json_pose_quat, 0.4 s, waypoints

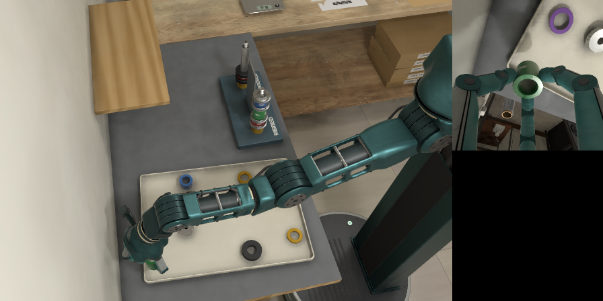R 740 88 97, 0 -1 -100, -100 2 0, 35, tips 0 -25 152, 23 13 152, -22 13 152. Base. Camera 645 484 1124, -12 -55 -83, -98 19 2
{"arm": {"position": [0.740, 0.088, 0.097], "rotation": [0.002, 0.701, -0.713, 0.002], "gripper": 0.035, "thumb": [0.000, -0.025, 0.152], "index": [0.023, 0.013, 0.152], "middle": [-0.022, 0.013, 0.152]}, "base": [0.000, 0.000, 0.000]}

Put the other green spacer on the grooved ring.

{"arm": {"position": [0.726, -0.033, 0.173], "rotation": [0.012, 0.609, -0.793, 0.010], "gripper": 0.020, "thumb": [0.000, -0.018, 0.150], "index": [0.012, 0.007, 0.148], "middle": [-0.012, 0.007, 0.148]}}
